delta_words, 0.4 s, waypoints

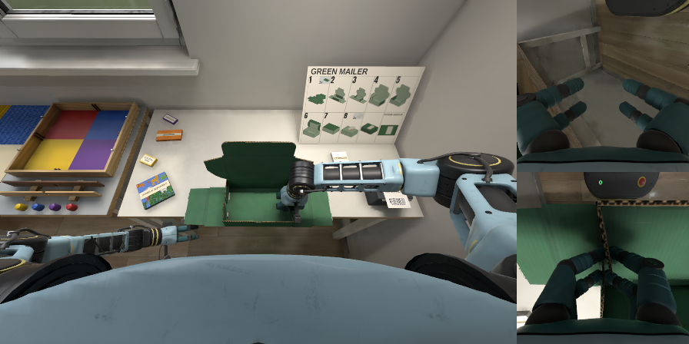R 112 661 218, 0 100 1, -100 0 0, 0, tips 18 1 127, 19 14 128, -19 7 125, -19 -7 125. L -255 801 146, 74 64 22, -66 75 5, 46, tips 19 31 115, 19 -31 116, -19 -30 116, -19 31 116. Base. Head 0 62. Camera 1473, 0 88 47, 100 0 0

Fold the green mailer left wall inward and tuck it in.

R down 3 near 1 tipaway 0t500515490i500481491m500485491r500515491 L up 1 away 14 tipaway 0 open 1t500501500i500499499m500499500r500501499 B500500500
